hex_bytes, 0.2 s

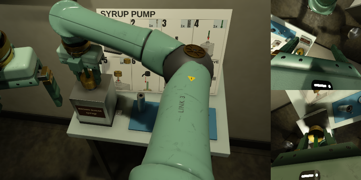R -167 511 439, 0 100 0, 96 0 -28, 49. L -232 359 250, 0 100 0, -99 0 -10, 110. Camera 696, -4 79 61, 100 6 0

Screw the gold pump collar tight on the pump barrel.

8008008008008018D99C6800800800800800800000
